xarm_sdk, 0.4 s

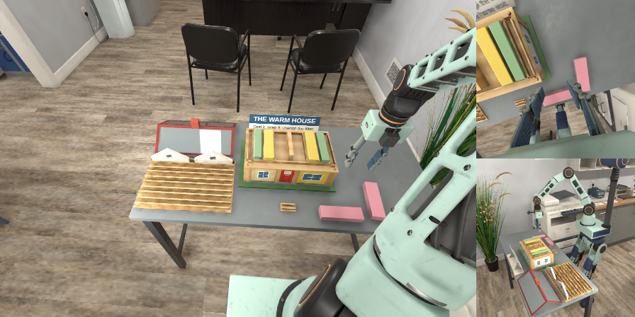R 457 -207 171, 0 0 -100, -5 -100 0, 57. Base. Camera -4 141 729, 63 5 -78, 7 -100 0
arm.set_servo_cartesian([456.9, -207.1, 171.1, -179.8, -0.2, -2.8])
arm.set_gripper_position(352)
base.move(0.0, 0.0, 0.0)

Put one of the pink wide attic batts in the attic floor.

arm.set_servo_cartesian([427.4, -288.0, 153.2, -180.1, -0.1, -3.8])
base.move(-0.1, 0.1, 0.0)
